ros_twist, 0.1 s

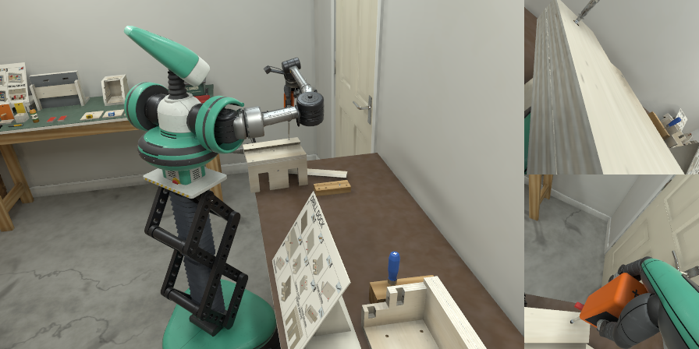R 533 -104 330, -9 5 -99, 89 46 -6, 36, tips 13 22 124, 23 73 125, 6 73 125, -10 43 56, -22 42 51. L 391 -124 104, -70 -71 -1, -71 70 -2, 13, tips 13 -30 124, 21 -58 125, 4 -58 125, -13 -57 121, -29 -55 109. Base. Camera -924 -1190 971, 66 58 -48, 63 -78 -8

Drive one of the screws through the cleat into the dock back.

right_twist: {linear: {x: 0.001, y: 0.000, z: -0.006}, angular: {x: 0.00, y: 0.00, z: 0.00}}
right_gripper: {position: 0.021}
right_thumb: {thumb_x: 0.012, thumb_y: 0.000, thumb_z: 0.000}
right_index: {index_x: 0.000, index_y: 0.000, index_z: 0.000}
right_middle: {middle_x: 0.000, middle_y: 0.000, middle_z: 0.000}
right_ring: {ring_x: 0.000, ring_y: 0.000, ring_z: 0.000}
right_little: {little_x: 0.000, little_y: 0.000, little_z: 0.000}
left_twist: {linear: {x: 0.000, y: 0.000, z: 0.000}, angular: {x: 0.00, y: 0.00, z: 0.00}}
left_gripper: {position: 0.000}
left_thumb: {thumb_x: 0.000, thumb_y: 0.000, thumb_z: 0.000}
left_index: {index_x: 0.000, index_y: 0.000, index_z: 0.000}
left_middle: {middle_x: 0.000, middle_y: 0.000, middle_z: 0.000}
left_ring: {ring_x: 0.000, ring_y: 0.000, ring_z: 0.000}
left_little: {little_x: 0.000, little_y: 0.000, little_z: 0.000}
cmd_vel: {linear: {x: 0.000, y: 0.000}, angular: {z: 0.00}}
